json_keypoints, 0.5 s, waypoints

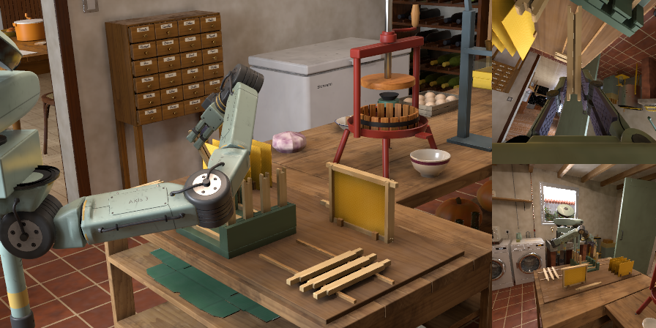R 505 479 1071, -56 48 -68, -45 -86 -24, 23. Base. Camera 782 -1308 1583, -8 95 -31, 100 7 -5
{"arm": {"points": [572.0, 421.7, 1151.9, 514.9, 498.0, 1076.0, 495.4, 461.0, 1065.5]}, "base": [0.0, 0.0, 0.000]}

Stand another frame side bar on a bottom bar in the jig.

{"arm": {"points": [628.9, 398.3, 1128.9, 561.6, 482.1, 1074.6, 547.2, 467.6, 1073.9]}, "base": [-0.2, 0.2, 0.000]}
